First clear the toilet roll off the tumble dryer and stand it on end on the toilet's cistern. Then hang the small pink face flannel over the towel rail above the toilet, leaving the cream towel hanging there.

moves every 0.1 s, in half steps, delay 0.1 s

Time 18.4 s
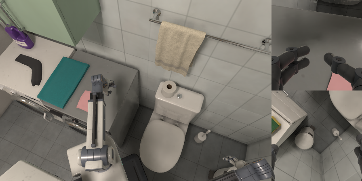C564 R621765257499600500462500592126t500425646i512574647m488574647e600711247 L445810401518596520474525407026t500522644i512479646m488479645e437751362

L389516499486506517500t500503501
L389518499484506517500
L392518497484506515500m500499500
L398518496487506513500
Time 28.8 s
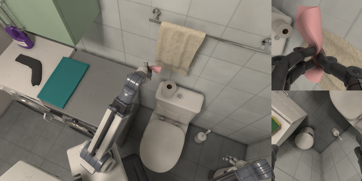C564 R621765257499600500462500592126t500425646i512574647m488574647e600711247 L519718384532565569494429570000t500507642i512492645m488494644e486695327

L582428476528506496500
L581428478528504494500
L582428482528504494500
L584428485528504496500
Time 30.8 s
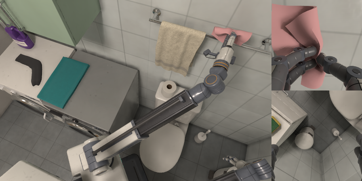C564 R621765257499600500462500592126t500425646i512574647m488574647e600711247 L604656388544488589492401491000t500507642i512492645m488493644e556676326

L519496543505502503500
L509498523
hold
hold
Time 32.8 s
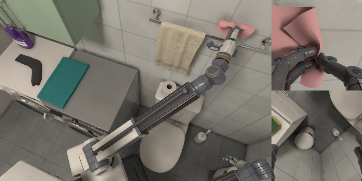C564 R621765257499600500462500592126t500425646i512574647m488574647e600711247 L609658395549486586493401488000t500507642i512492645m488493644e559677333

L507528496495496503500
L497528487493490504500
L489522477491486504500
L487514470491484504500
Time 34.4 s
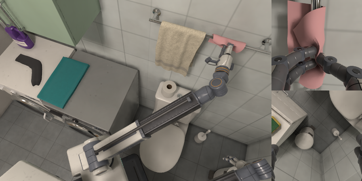C564 R621765257499600500462500592126t500425646i512574647m488574647e600711247 L610683392539503592501400503000t500507642i512492645m488493644e564690327

L499510504
hold
L498498501
hold
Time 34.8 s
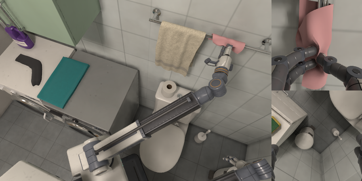C564 R621765257499600500462500592126t500425646i512574647m488574647e600711247 L610685392539503592501400503000t500507642i512492645m488493644e564692328

hold
hold
hold
hold
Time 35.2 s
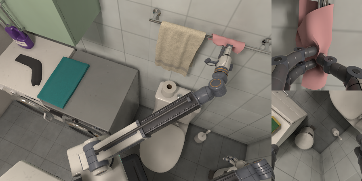C564 R621765257499600500462500592126t500425646i512574647m488574647e600711247 L610685392539503592501400503000t500507642i512492645m488493644e564692328

hold
hold
Lt500479487i500519491m500517492
Lt500489494i500509495m500507496
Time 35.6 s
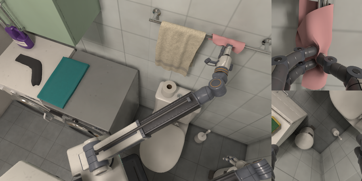C564 R621765257499600500462500592126t500425646i512574647m488574647e600711247 L610685392539503592501400503000t500507642i512492645m488493644e564692328

Lt500509501i500492500m500490501
Lt500521503i500481501m500480502
Lt500523503i500480502m500479502
Li500486502m500486502
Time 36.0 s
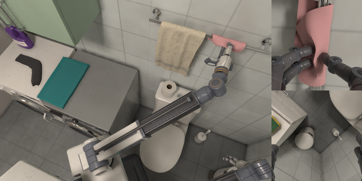C564 R621765257499600500462500592126t500425646i512574647m488574647e600711247 L610685393539503592501400503030t500524645i512477646m488477646e564692328

Lt500506501i500495501m500495501
Lm500499500
L497496495
L492496484t500499500
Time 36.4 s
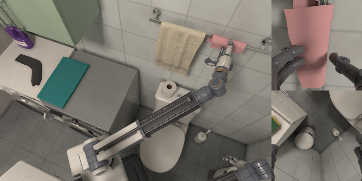C564 R621765257499600500462500592126t500425646i512574647m488574647e600711247 L610685393539503592501400503041t500530646i512472647m488472647e564692328

L486498472t500505500i500495500m500495500
L484498465t500513500i500486500m500486500
L483498461t500514500i500486500m500486500
L476500447t500509500
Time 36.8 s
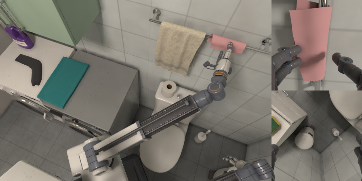C564 R621765257499600500462500592126t500425646i512574647m488574647e600711247 L608685387539503592501400503057t500538646i512464647m488464647e562693324

L467504431
L465506420
L464506419
L464506419
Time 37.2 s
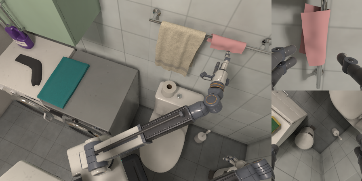C564 R621765257499600500462500592126t500425646i512574647m488574647e600711247 L601687370539503592501400503069t500544646i512458647m488457647e554695308

L465506422
L470504435
L478502454
L487500476
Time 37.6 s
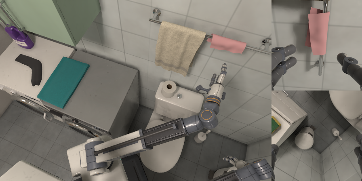C564 R621765257499600500462500592126t500425646i512574647m488574647e600711247 L595688357539503592501400503069t500544646i512458647m488457647e549697298

hold
hold
hold
hold
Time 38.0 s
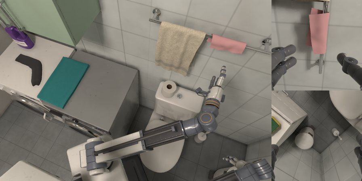C564 R621765257499600500462500592126t500425646i512574647m488574647e600711247 L594688356539503592501400503069t500544646i512458647m488457647e548697296

hold
hold
hold
hold
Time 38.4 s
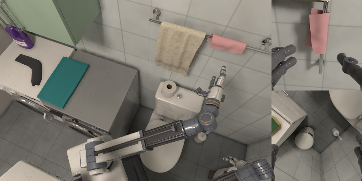C564 R621765257499600500462500592126t500425646i512574647m488574647e600711247 L594689356539503592501400503069t500544646i512458647m488457647e548697296

hold
hold
hold
hold
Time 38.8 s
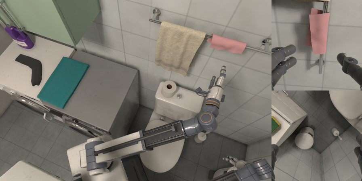C564 R621765257499600500462500592126t500425646i512574647m488574647e600711247 L594689356539503592501400503069t500544646i512458647m488457647e548697296

hold
hold
hold
hold
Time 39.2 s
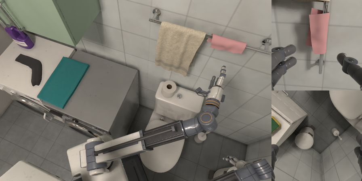C564 R621765257499600500462500592126t500425646i512574647m488574647e600711247 L594689356539503592501400503069t500544646i512458647m488457647e548697296

done
